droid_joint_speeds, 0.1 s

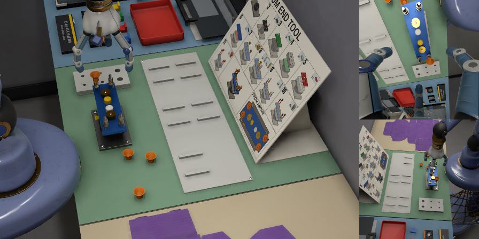R joints -19 -1 13 120 0 61 -101, 343 172 200, 0 -1 -100, -67 74 -1, 116, tips 0 -66 146, 57 33 147, -57 33 147. Torso joints 539. Base. Camera 162 -987 1092, 22 69 -69, 95 -31 0

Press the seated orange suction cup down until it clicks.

[-0.23, 0.13, 0.23, 0.21, -0.06, -0.33, 0.69, 0.30, 0.000, 0.034, -0.004, -0.035, -0.024, -0.003, 0.026, -0.014, -0.003, 0.000, 0.000, 0.000, 0.00]
